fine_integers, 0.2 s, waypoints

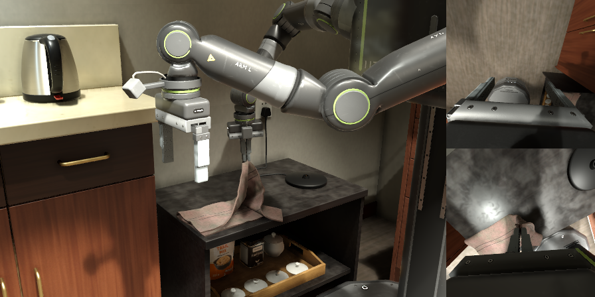R 110 -558 621, -6 0 -100, -90 43 6, 4. L 593 -92 826, 0 0 -100, 0 -100 0, 110. Camera 939 555 1083, -53 -80 -30, -83 55 0
10952,-55825,62110,16454,-26153,-510,355,59297,-9162,82613,-31404,-42,49,11000

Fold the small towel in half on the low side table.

9533,-57153,61782,14262,-27054,-673,386,59322,-9155,82599,-31414,-42,32,11000
